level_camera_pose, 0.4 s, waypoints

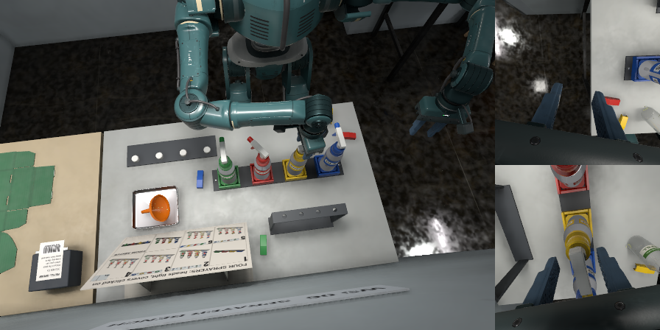R 156 799 345, 0 100 0, -23 0 97, 50. L 498 767 380, -2 99 -14, -99 0 13, 40. Base. Camera 1021, -1 94 34, 100 1 0
R539700336500600500477500597050 L624692345498599486401500513040 B500500500

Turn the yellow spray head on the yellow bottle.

R539692336500600499466501594050 L624692345498599485401500513040
